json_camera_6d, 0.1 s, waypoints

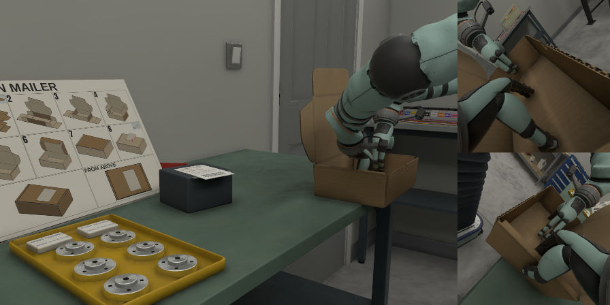R 402 38 1128, 8 95 29, -60 28 -75, 9, tips 12 26 104, 15 47 102, 4 48 102. L 314 84 1018, 1 98 20, -54 18 -82, 81, tips 12 9 102, 18 -88 105, 4 -89 105. Base. Camera 276, 0 -98 -18
{"right": {"position": [0.402, 0.038, 1.128], "rotation": [0.792, 0.113, -0.599, -0.605, 0.275, -0.747], "gripper": 0.009, "thumb": [0.012, 0.026, 0.104], "index": [0.015, 0.047, 0.102], "middle": [0.004, 0.048, 0.102]}, "left": {"position": [0.314, 0.084, 1.018], "rotation": [0.839, 0.101, -0.535, -0.544, 0.178, -0.820], "gripper": 0.081, "thumb": [0.012, 0.009, 0.102], "index": [0.018, -0.088, 0.105], "middle": [0.004, -0.089, 0.105]}, "base": [0.000, 0.000, 0.000]}

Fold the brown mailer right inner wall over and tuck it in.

{"right": {"position": [0.403, 0.049, 1.133], "rotation": [0.787, 0.101, -0.609, -0.617, 0.133, -0.776], "gripper": 0.000, "thumb": [0.018, 0.059, 0.088], "index": [0.016, 0.034, 0.097], "middle": [0.004, 0.046, 0.101]}, "left": {"position": [0.312, 0.095, 1.018], "rotation": [0.838, 0.095, -0.538, -0.546, 0.168, -0.821], "gripper": 0.070, "thumb": [0.014, 0.006, 0.103], "index": [0.018, -0.090, 0.104], "middle": [0.005, -0.072, 0.107]}, "base": [0.000, 0.000, 0.000]}
